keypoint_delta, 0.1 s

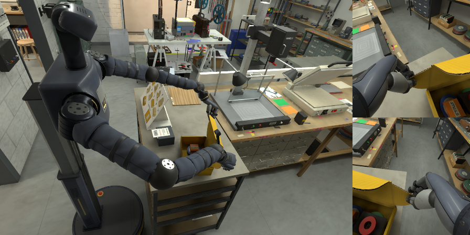R 305 802 648, -8 89 45, 100 9 -1, 0, tips 15 42 124, 22 54 125, 3 54 126, -12 48 122, -27 50 109. L 291 802 991, -3 89 -45, -99 -9 -11, 0, tips 15 -40 124, 19 -52 126, 3 -53 125, -13 -47 121, -28 -49 109. Base. Camera 1860, 5 63 77, 100 -8 0

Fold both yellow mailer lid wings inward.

R491499500509501502509501499t503526488i498486494m502489495r500500500l500500500 L489499500509500500509500504t504475489i500518492m501506496r500500500l500499499 B500500500
